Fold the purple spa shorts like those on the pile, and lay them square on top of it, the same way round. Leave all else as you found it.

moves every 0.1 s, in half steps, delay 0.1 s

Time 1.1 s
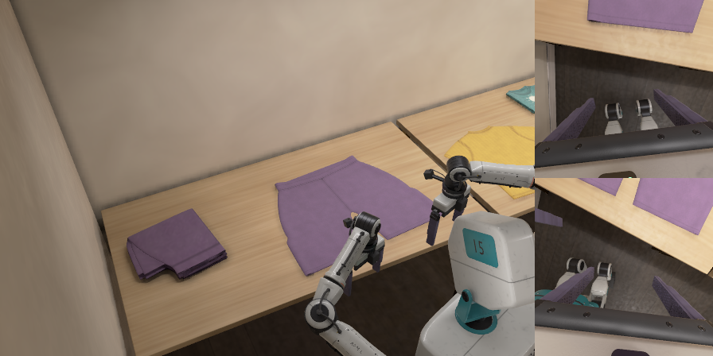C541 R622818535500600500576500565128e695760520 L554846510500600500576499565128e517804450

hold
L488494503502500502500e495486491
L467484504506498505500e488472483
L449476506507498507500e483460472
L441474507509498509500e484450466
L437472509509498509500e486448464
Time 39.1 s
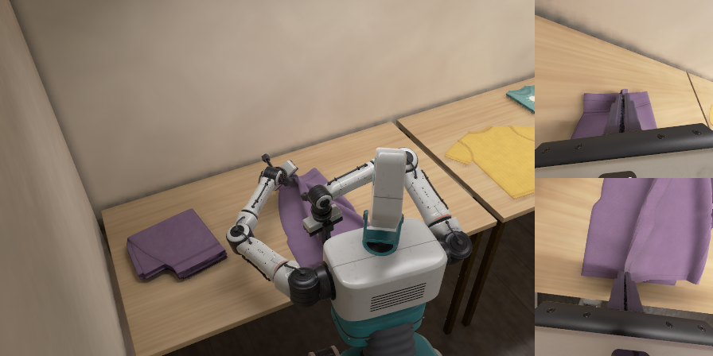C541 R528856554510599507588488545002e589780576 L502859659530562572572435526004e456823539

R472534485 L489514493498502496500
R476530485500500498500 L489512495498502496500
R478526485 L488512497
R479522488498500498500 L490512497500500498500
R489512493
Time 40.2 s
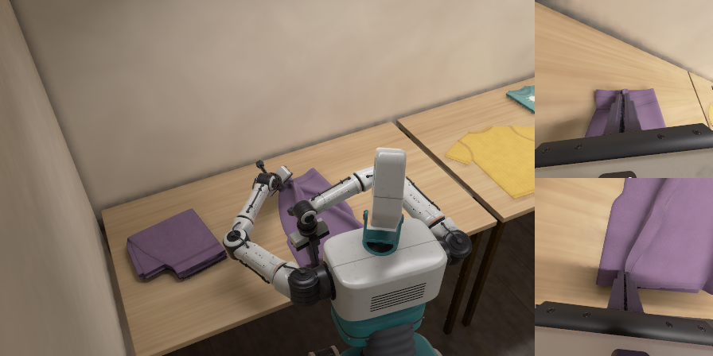C541 R519866550512599506588486545002e579786573 L499864657533562571570433525004e454826537

R493500495498500504500 L492498497
R493500495498500504518 L492498497500500500515
R493500495498500504500 L492498497
R494500495498500504514 L494500495500500500506
R494502497 L494500497
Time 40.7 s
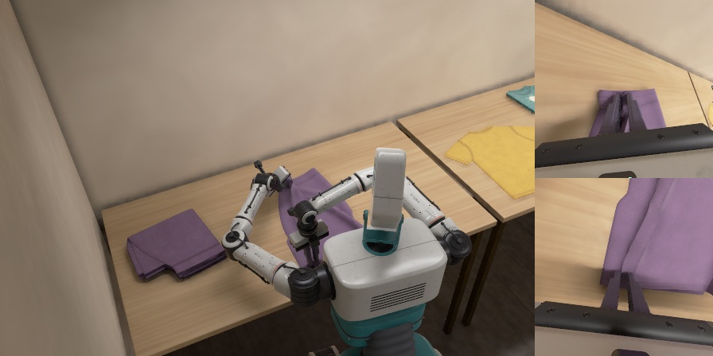C541 R518866548509599505588490545020e579786573 L497863656533562571570433526015e453826536

R492502497498500504507 L494500497500500500507
R492500497 L494500497
R494500497500500504500 L496500498
R496500498 L496500498
hold
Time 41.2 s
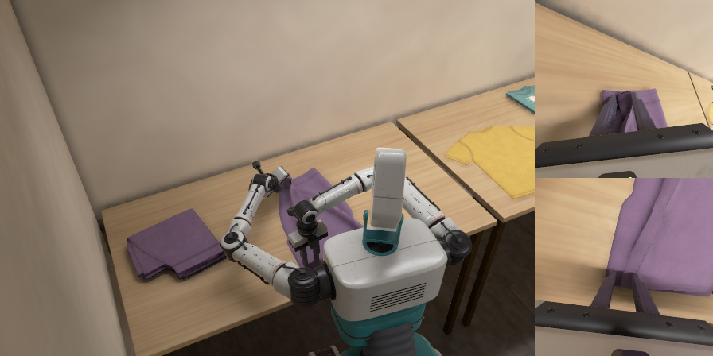C541 R516867547505600503589494546034e580787574 L495863655533562571570433525032e452826535

L500500500
hold
hold
hold
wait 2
R500506502498500502500 L498500498497500506500
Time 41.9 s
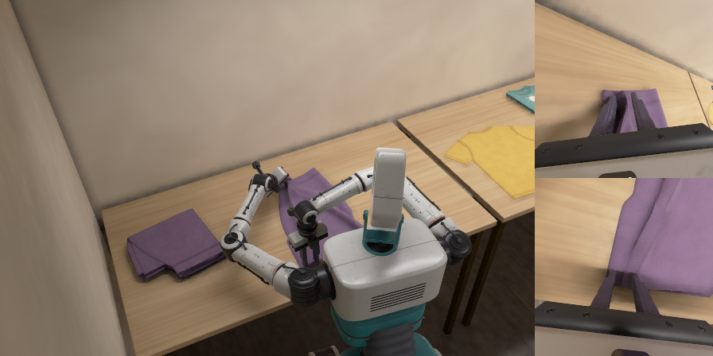C541 R516866547505600503589494546034e580787574 L495863655533562571570433526032e452826535

R500512502495500506500e511502509 L494502497494498513500
R500512504495500507500 L492502497494498517500
R498510504495500507500 L490502497494498517500
R498506504495500507500 L491504495492498517500
R496502502497500508500 L491502495490498517500
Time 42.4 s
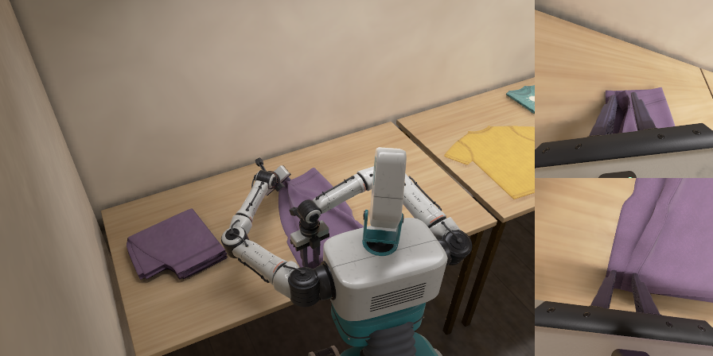C541 R515869548500600500589500546034e584788577 L493864654524569568577444530032e454822538

R492500499497500506500 L491504495490500517500
R488500497497500506500 L491504495492500517500
R487498492497500506500 L489506495492500519500
R485498490497500506500 L491504495490500519500
R483500488497500506500 L489504495490500517500
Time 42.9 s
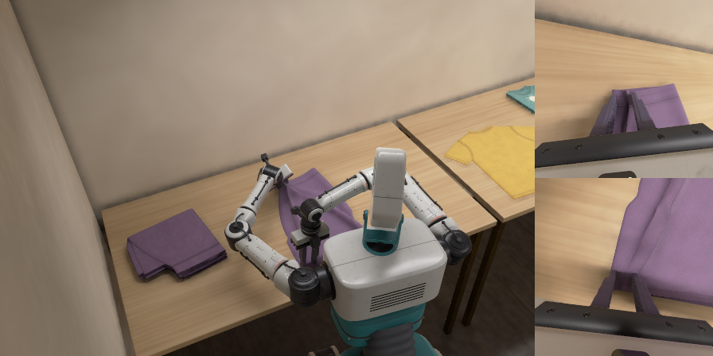C541 R513869547494600497589507546034e584789578 L490864653511577562585461534032e457817542

R481500488495500506500 L487504492490500517500
R481498490495500506500 L489504493492500517500
R483498492497500506500 L489504495492500517500
R483500492497500506500 L489502495492500515500
R485500492497500506500 L487500494492500515500
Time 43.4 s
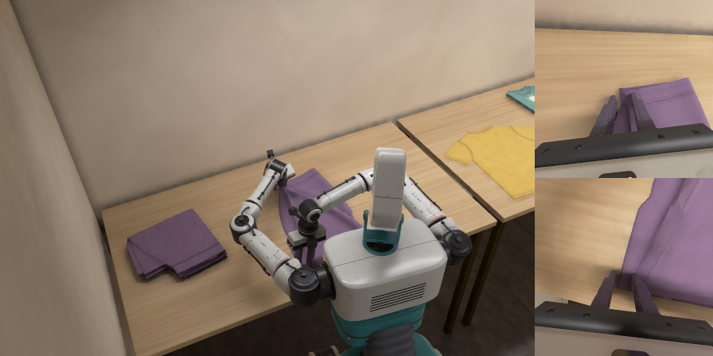C541 R508868545489599494588512545034e583791577 L487865651498583555591478536032e461814545

R485500492497500506500 L485502492492500513500
R485500492497500506500 L487500492493500511500e511482507
R485498492497500506500 L485500492493498511500
R485498492497500506500 L487500492494500513500
R487498492498500504500 L487502492495500511500
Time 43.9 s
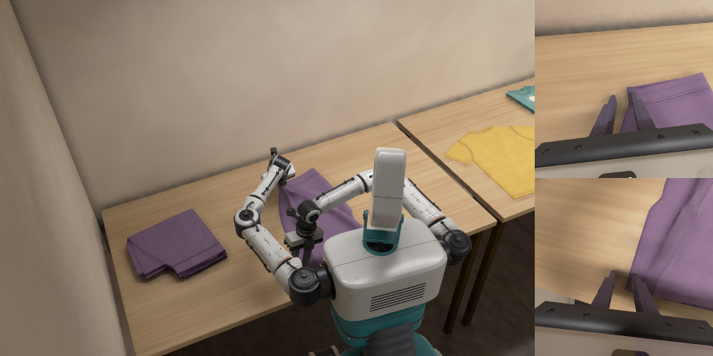C541 R504868542484598491587518545034e582792577 L483866649488586550592491538032e464810546

R489500493498500504500 L487500492495500511500
R489500495497500506500 L485500492495500511500
R489498495 L487500492495500509500
R492498497500500502500
hold
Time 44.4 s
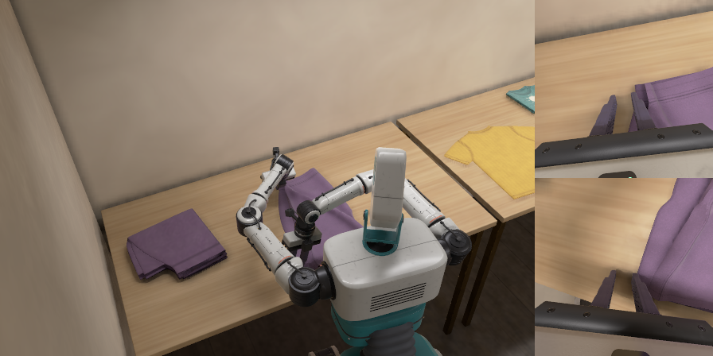C541 R500868541480598490587522545034e581793577 L480866647479587546593502538032e465809547

hold
hold
hold
R504492502 L500490496498498498510
R506484505502500498500 L503478490494494497500
R509482505504498496500 L508472487494492495500
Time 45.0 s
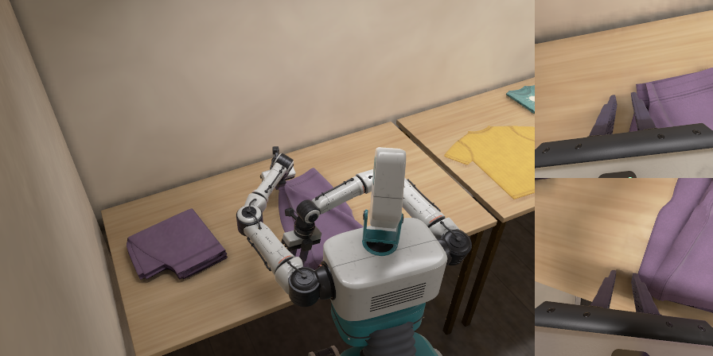C541 R501867541480598490587522545034e582793577 L480864646479587544592502539032e465809547

R511482507505498494500e499480492 L510474481495492493500
R513484512505498494500e503480494 L511478477493492493500
R515488514505498494500 L515480472493492493500
R522494517505498493500 L524484464489488493500
R528498521507496493500 L529490455485486492500
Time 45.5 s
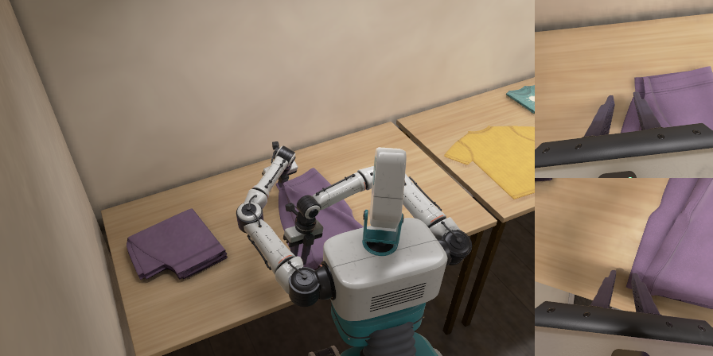C541 R504863544485599494587516547034e583788576 L483858640481591537589499546042e466805547

R533498528507496493500 L538492450485486490500
R537498530507496491500 L540494446485484490500e504488500
R533500528507496491500 L538498448483484490500e508486503
R529500525507496491500 L535500454483486490500e509494505
R524502519505496493500 L531504461487488490500
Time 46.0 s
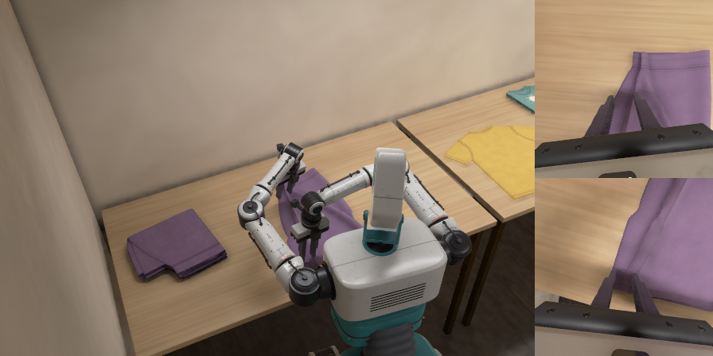C541 R514862552494600501586505552034e587786578 L494856625486597520580500560042e467802548

R517506514502498496500 L526506469491492493500
R513512512502498498500 L519508474493494495500
R511514509504498498500 L516510480493494495500
R509514505 L510514483494494495500
R507512505502500498500 L508514487496496496500
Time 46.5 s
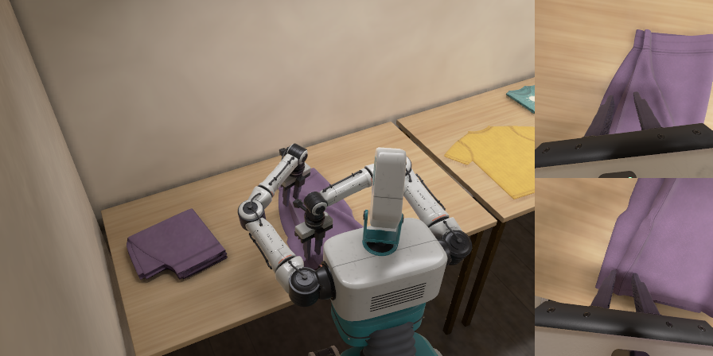C541 R518865555496600503585502553034e589786579 L499858618490599512576500565042e467803548

R504508504 L505508493496498498500
hold
hold
hold
R498500500500504500500 L500504500500510500500
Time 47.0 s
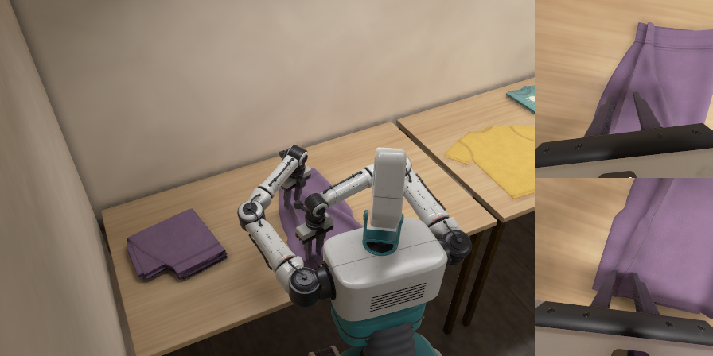C541 R518866556497600504585501553034e589787579 L500860617491599510575500566042e467804548

R498500500500510500500 L502506500502520500500
R500502498500514500500 L502510498502526500500
R502502498500514500500 L500510498500530500500
R500504500500516500500 L500512500500532498500
R500504502500516500500e495492493 L500514500500532498500
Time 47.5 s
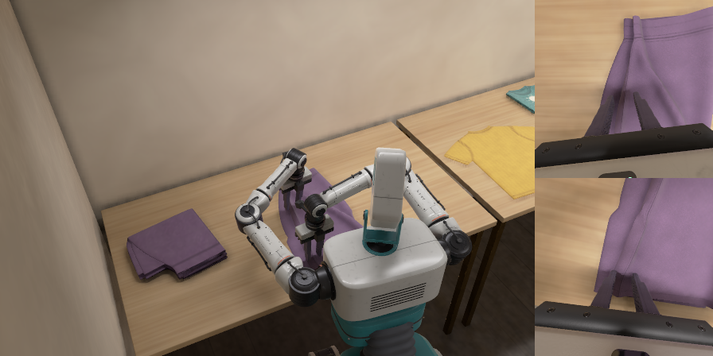C541 R518867555497600504591501542034e589786579 L500862617494599513589499545042e464807546

R500506500500512500500 L500516498500528500500
R500506498500508500500 L502516498500520500500
R500508498500504500500 L500516500500512500500
R498508500500502500500 L500516500500508500500
R500508500500502500500 L500516500500506500500
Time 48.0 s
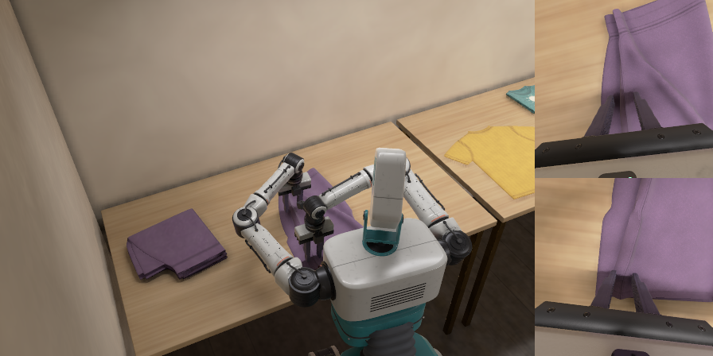C541 R518868555498600505593500536034e588786578 L500866617497599514596499529042e463809546

R500506500 L500514502500504500500
R500504500 L500508502
hold
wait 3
R500502500 L500502500
R500504500500500500494 L500504500500500500494
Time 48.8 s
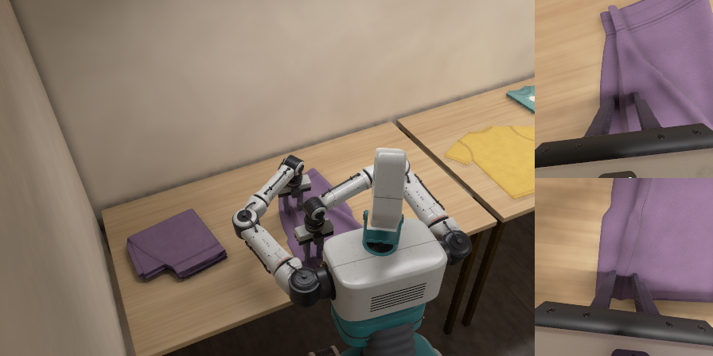C541 R518869555498600505594500535034e588786578 L501868617497599514596499527042e462810545

hold
R498502498500500500490 L498500500500500500489
hold
R496504498500500500496 L498500500500500500495
hold
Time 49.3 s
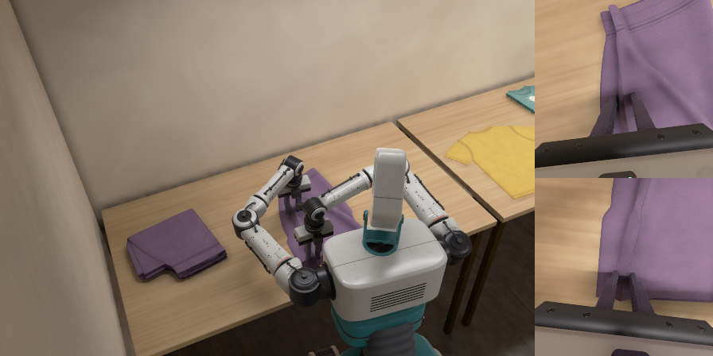C541 R518869555498600505594500535021e587786578 L500869617497599514596499527026e462811545

R496502498500500500495 L498500500500500500495
hold
R496504498500500500496 L498500500500500500492
R494504497 Le498490498
R496504498500500500497 L498500500500500500497
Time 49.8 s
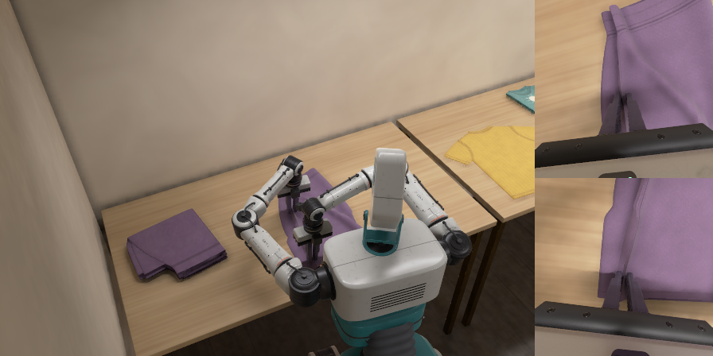C541 R517869555498600505594500535012e586786578 L500869617497599514596499527013e462811545

R496502498
R496502500500500502497 L500502500500500500496
R494504499
L498500500500500500495
R496502498
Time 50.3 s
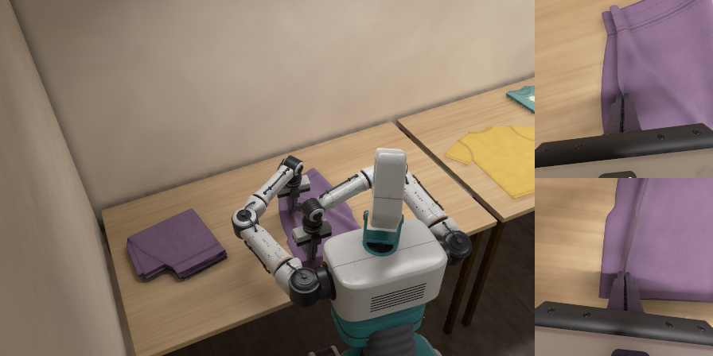C541 R516869554498600505594500535003e586787577 L500869617497599514596499527003e462809545

hold
hold
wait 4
Re497514506
Re498536514
Re502556520
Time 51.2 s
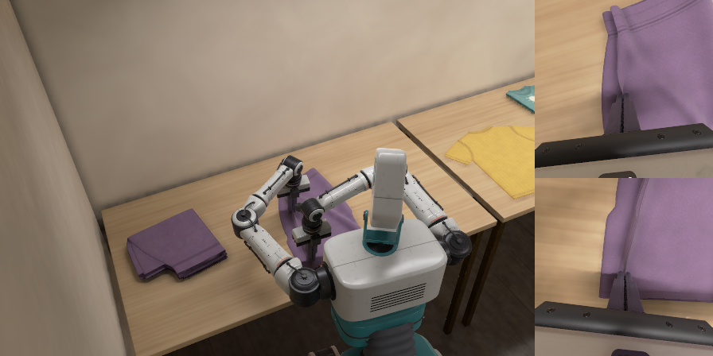C541 R516869554498600505594500535003e585790579 L500869617497599514596499527003e462809545

Re500564518
Re498564514
Re497564510
R498500500e494546503 L498498500502500498500
R498494498500500498500 L498492498503500494500
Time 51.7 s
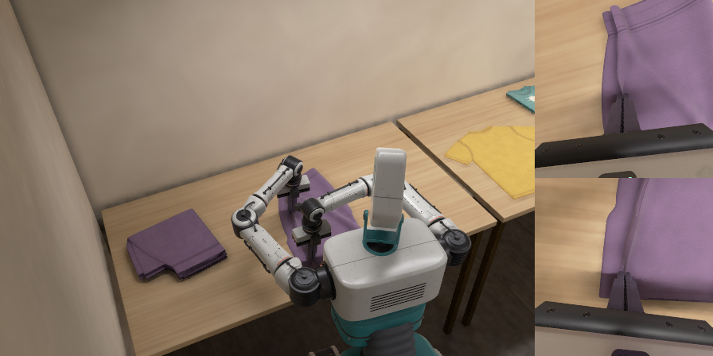C541 R516869554498600505594500535003e585803582 L499869617497599514596499527003e462809545

R498490498 L496490498505500491500
R496486498 L496490498505502489500
R494488497 L496492498505502489500
R494490497500500498500 L494492499505500489500
R492494497 L492492497508500487500
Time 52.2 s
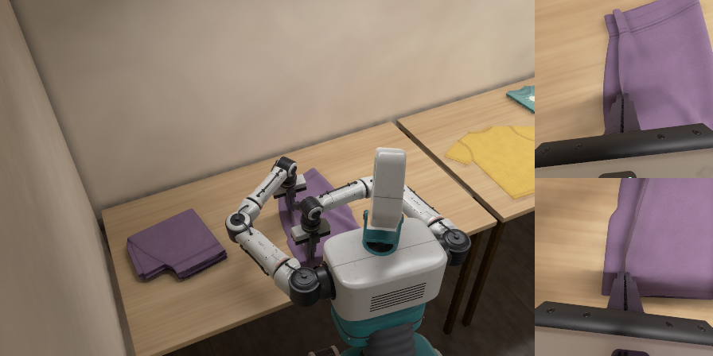C541 R515867553499600505594500535003e584804581 L499866616505598518596490526003e456810541

R490498497 L490494497510500483500
R489498495500500498500 L488498497510500481500
R487498494 L486498496508500481500
R485500492 L486498496508500481500
R487500494 L489500495510500481500
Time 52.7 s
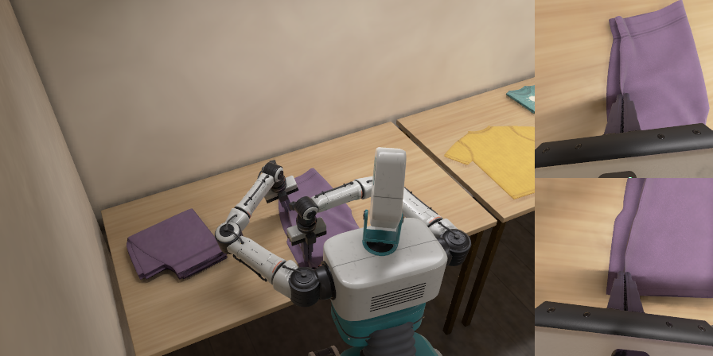C541 R512866552501600505594498535003e579804578 L496865615522594527593471524003e446815531

R489502493 L489502495510500481500
R489502495 L490500497508500481500
R491504495 L490502499508500485500
R493506495 L490504499508500487500
R494506497 L492504497508500487500
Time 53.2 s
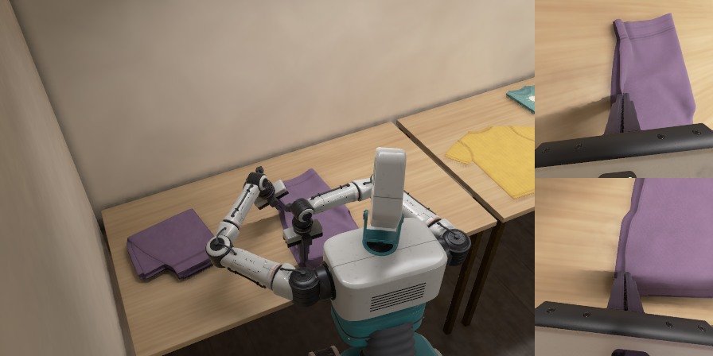C541 R509866551501600505594498535003e577804577 L493865615536587534587456522003e441819523

R496504500e494490495 L494502499507500489500
R498504500e494488495 L496502500503500492500
Re498490498
R500500500500500500500
hold
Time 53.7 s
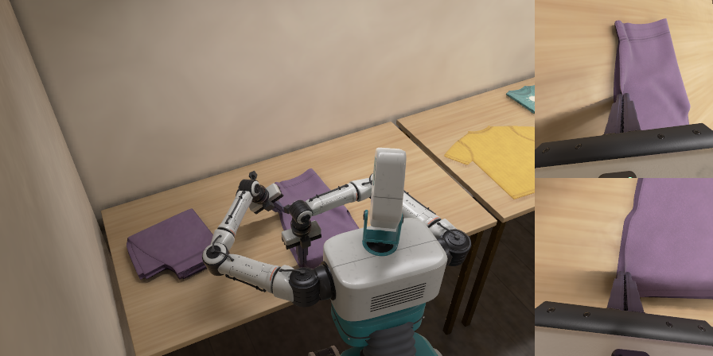C541 R508867550501600506594497535003e576802576 L492866614543582537583448519003e439822519

R500500500500500500509 L500498500502500500515
R496500498500500502500 L498498498502500500510
R493500495497500508520 L494500497500500500520
R493498495495500509500 L492500497
R492498497495502509525 L493498495500500500518
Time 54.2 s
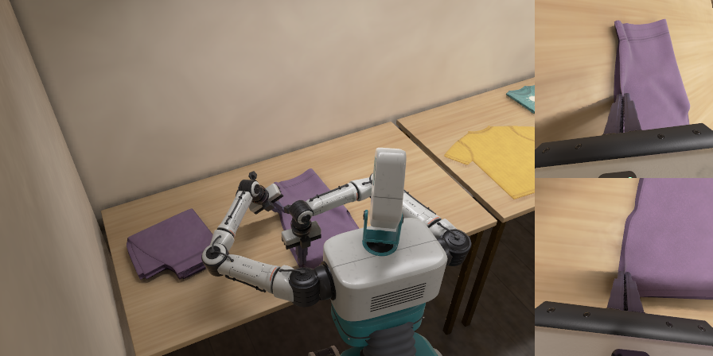C541 R507867550497600504594501535018e578803577 L491866614543582538583448519013e439822518

R493498495495502511500 L493496495
R494496497495500511508 L493496495500500500525
R496494500497500510500 L493494495
R496492498497500508508 L491490495500500502507
R500484498 L489484493502500504500
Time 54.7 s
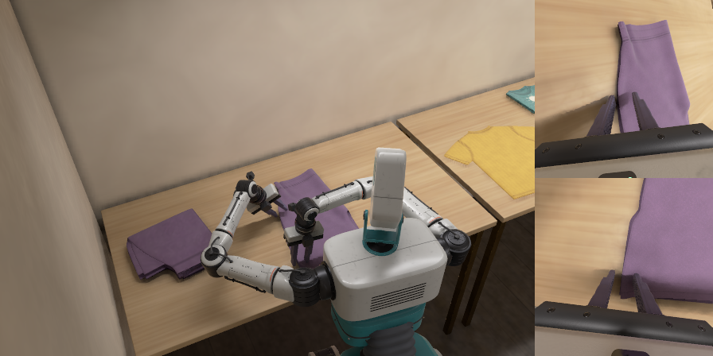C541 R506866549488599501593511534040e581804579 L489865613543582538583448519038e438822516

R502476500502498504500 L489476493501498506500
R502468500 L489468493501498506500
R504464500502500502500 L489464493501498508500
R504464502502500502500 L488466497503498508500
R504468502502498504500 L492472499503500506500
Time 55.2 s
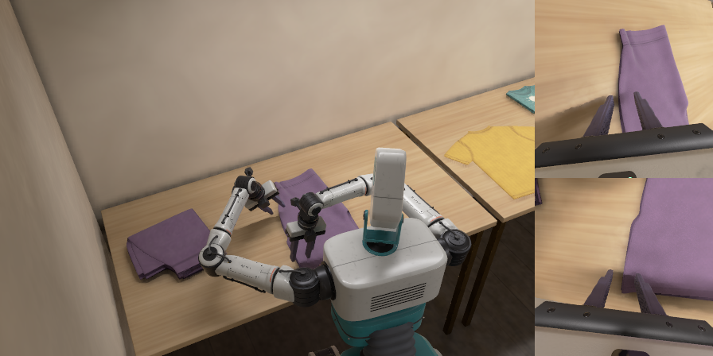C541 R506859549485599501593514535048e583801580 L486858611538584540586452520045e437818515

R507474511504498504500 L496476504503500506500
R512478521507496505500 L497482508505500509500
R518478536509496505500 L498486514505500511500
R525480549510496503500 L498486516505498511500
R531482562510496503500 L498488520507498509500
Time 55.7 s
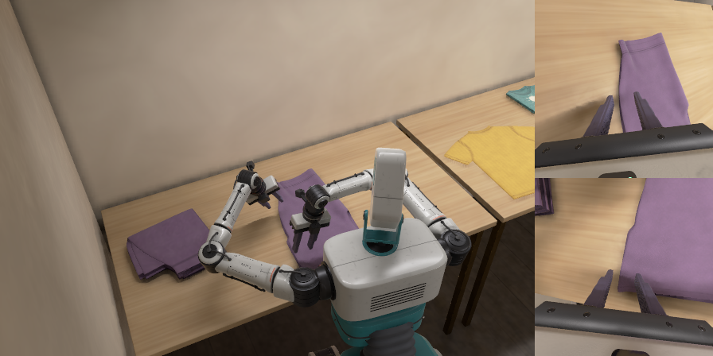C541 R510851555480598507591516539048e591797583 L484851613530585544590459518045e438815517

R534482570509494505500 L500488520507500509500e505486511
R535482580509494505500 L499488524505500509500
R538486589512496503500 L497490526505498511500
R538490591512496503500 L497492528507498511500
R536490589509496505500 L499492528507500509500
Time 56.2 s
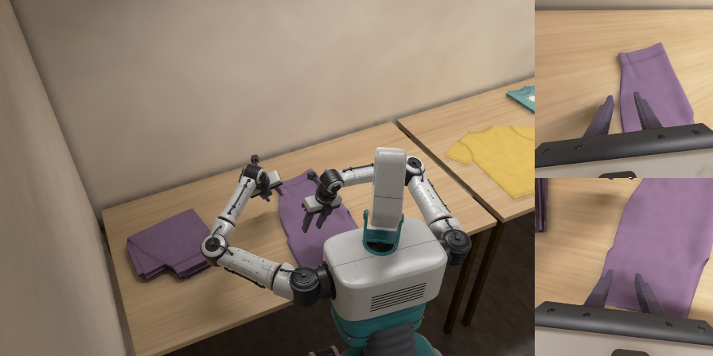C541 R518847574475596514588516544048e604797588 L484848618522585548592466517045e439812520

R533490586509496505500 L499494526507500509500
R529492584512496503500e552502506 L499496524507498511500
R525492579511496505500e546500503 L501498524507498511500
R524494573511496505500 L503498523505500509500
R522498569511496505500 L504500521505500507500
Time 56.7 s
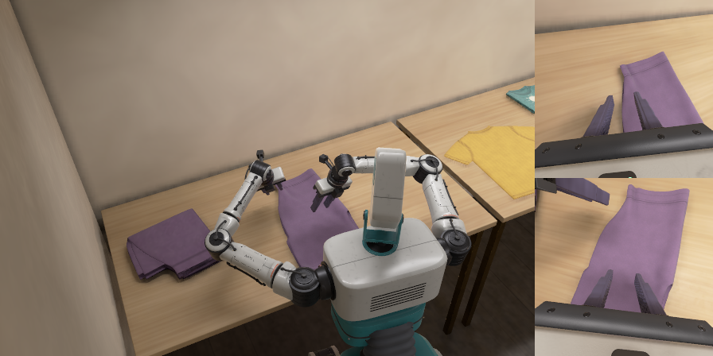C541 R528844600469592523585516550048e622799591 L484847626513583554595474516045e443811526

R517498566511496507500 L502500520505500507500
R515498564511496509500 L500500520503500506500
R513500564511496507500 L502500520503500506500
R511502566511498507500 L502502520505500507500
R509502565511498507500 L502502520505500507500
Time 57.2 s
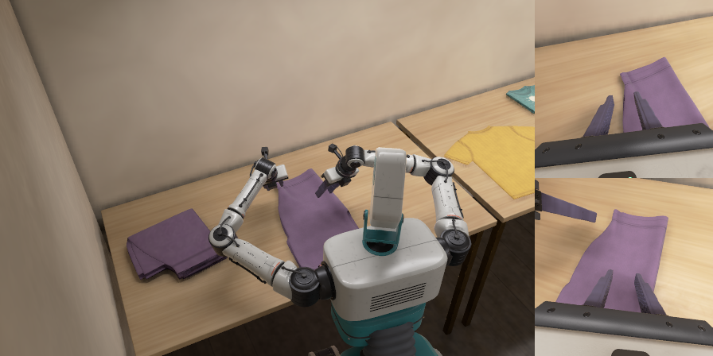C541 R532844616463588530582516555048e629803591 L484846631509582557597479515045e445811529

R507500563511496507500 L504502521503502506500
R507502561511496507500e520510498 L503500523503502506500
R505504561511496507500e518510498 L502502520505500507500
R503504561511496507500e512516499 L504502519505500507500
R501506561511496507500e510514499 L504504519503500506500
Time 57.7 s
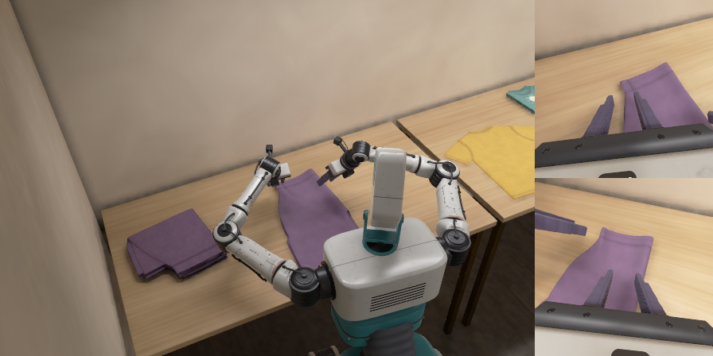C541 R534845634456582537579516559048e634806591 L485847637504580560598485513045e448811532

R501506559509498507500e504516500 L504504519503500506500
R499506558509498507500e502518500 L504504519503500506500
R497510558511496507500e502520500 L504506517504500504500
R498512556511496507500e500520502 L506508517504502504500
R498514552509498507500e498520500 L504506517504500504500
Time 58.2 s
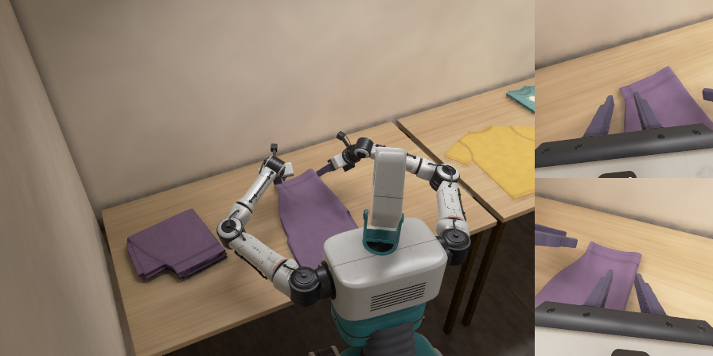C541 R534847650449575543576515564048e635811591 L486848642500578563599490513045e451810536

R498508536506498505500e498508500 L503502512504500504500
Re498504500
L500500500
hold
R500502500502500500505 L500502500500500500510
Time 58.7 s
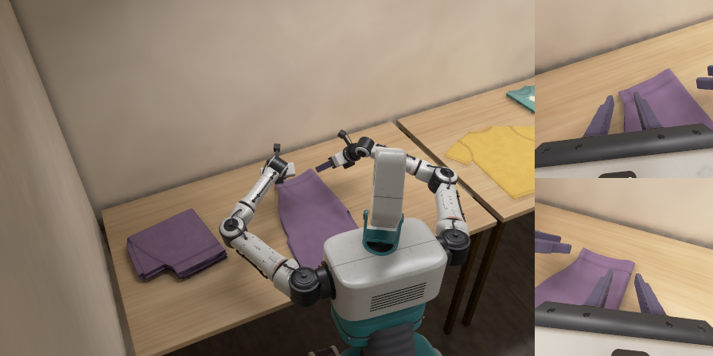C541 R534848658446571545574515566048e634814591 L487849645498577564599493512045e452811537

R495504507 L502504504
R486508517502496498500 L503510510
R481514524502494496500 L502516516
R481518524503494494500 L502518518
R481520526505494494500 L504520519498500502500
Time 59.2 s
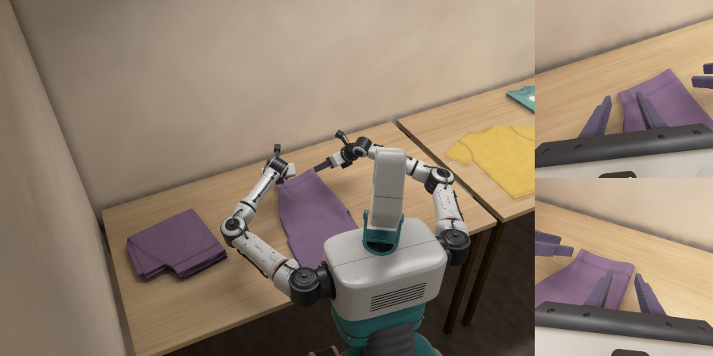C541 R531851662446571544572513568048e628815592 L487851647498577564599493512055e454812539

R481524526505492494500 L504522519
R486526521505492494500 L504524515
R488526515505494494500 L503526510
R491526511504496496500 L503526508
R493528509 L503528508
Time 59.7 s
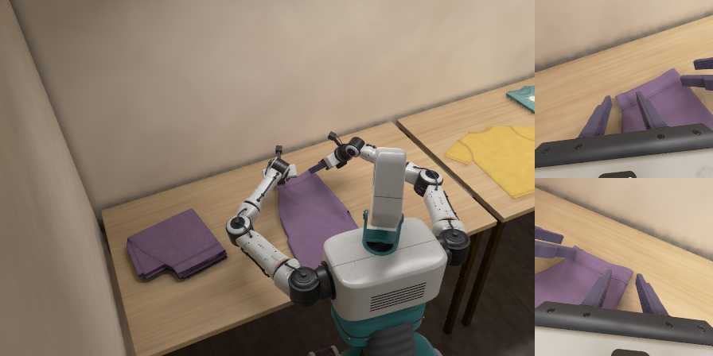C541 R527857667447573543568507573053e622817592 L488857651497577563599493512055e457815542

R495528506 L503526506e502506500
R498528502 L502524504
R498524502 L500520502
R498520502 L500520498
R498514500e500498500 L500512498
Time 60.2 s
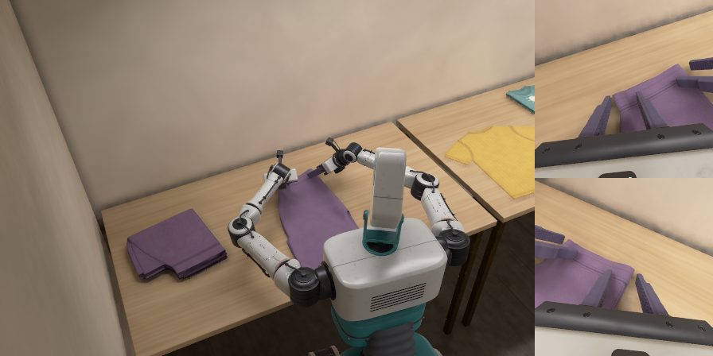C541 R525864669447572544568505574053e619820591 L489864653497577563599493512055e458817542

hold
hold
hold
hold
R500506500 L500506500
R500514500 L500514500
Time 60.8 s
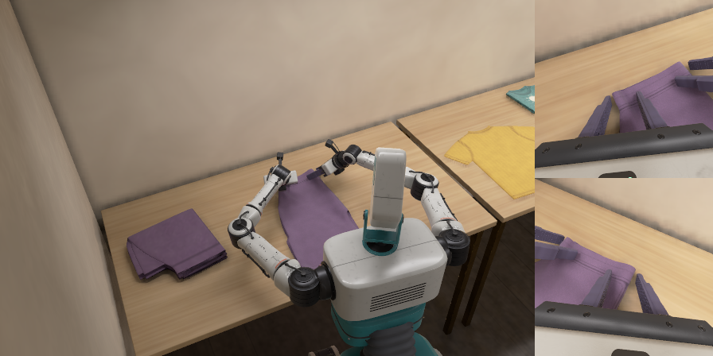C541 R525866669447572544568505573053e619820592 L489866652497577563599493512055e458818542

R500516500 L500518500
R500512500 L500514500
R500514500 L500512500
L500514500
hold
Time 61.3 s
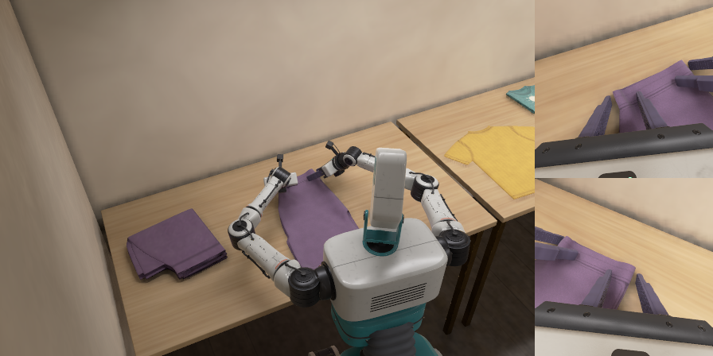C541 R525868669446572544568506573053e620822591 L489868653498577564599493512054e458819542

R500514500
R500514500498500498500
hold
hold
R500516500 L502514500
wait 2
R498516500498500498495 L500514500498500502495
R498516498 L502514500
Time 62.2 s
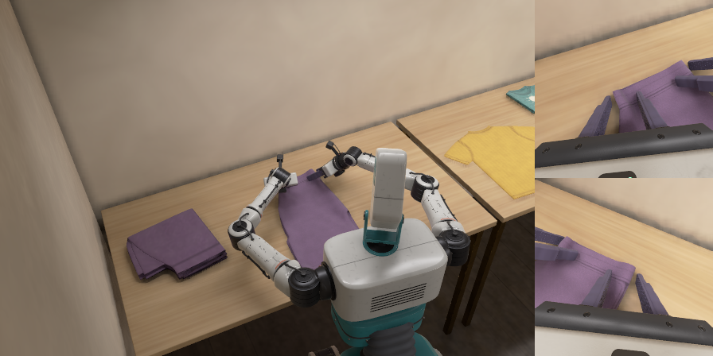C541 R525868669446571544568506573053e620822591 L489868653498577564599493512054e458820542

R496514498498498498490 L504514500496500500490
R498514498 L502516500496500500500
R500516500498498498493 L502516500498502500493
R498516498 L504514500498502500500
R500516500498500498496 L500514498496500500495
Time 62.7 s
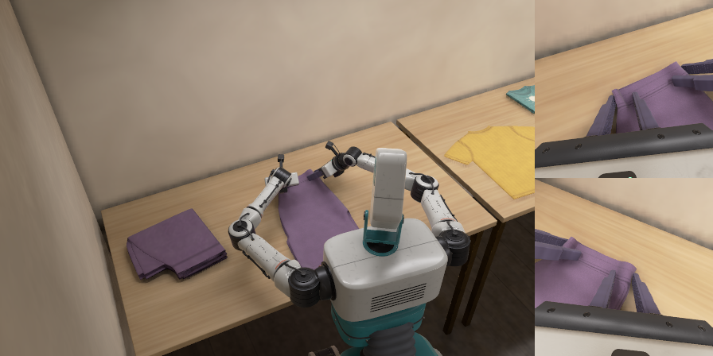C541 R524868667444571542566508574036e619822591 L491868653499576565599492511038e458820542

R500516498498498498500 L502516498496500500500
R500516500498498498494 L500516500496502500495
R498516498 L502514500
R500516500498500498494 L500516500498500500494
R500516498496498498500 L502516498498500500500
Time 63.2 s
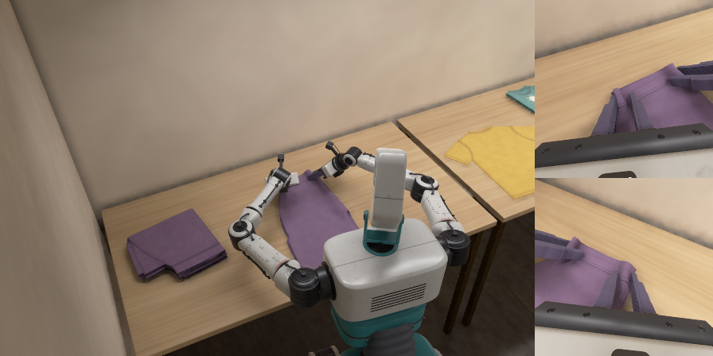C541 R523868666443571541565509575022e619823591 L492868653502576565599490509023e458820542

R500516500496498498496 L502516498496502500495
R498516498 L502516500496502500500
R500516498498500498493 L502516500496502498494
R498516498498498498500 L504516500
R500518498498498498496 L502516500498500500495
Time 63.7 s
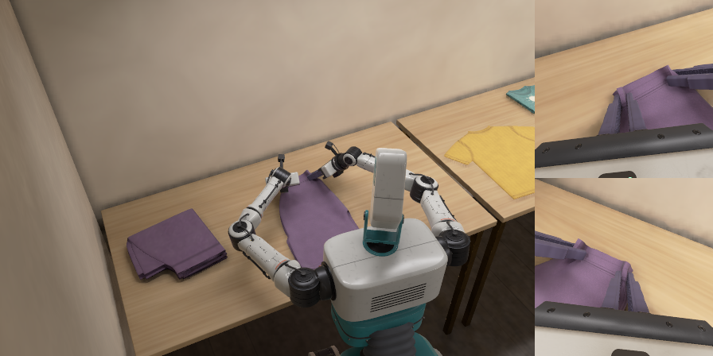C541 R522868665442571539564511576013e619823591 L493868653504576565599488508014e458820542

R498518498498498500500 L504516498498502500500
R498516498496498500494 L504516500496502498495
R498516498496498498494 L506516501496502498495
R498518498
hold
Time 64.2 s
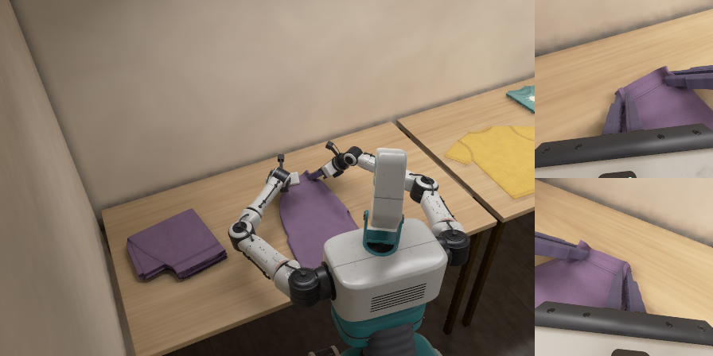C541 R522868665440571538563512577008e619823591 L494868653506576565599487507008e458821542

R500516498
hold
hold
L502514500
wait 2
R500506498498500498500 L502504498498500500500
R500496498500500500500 L502494498500500502500
R502484498502500500500 L504482498502500502500
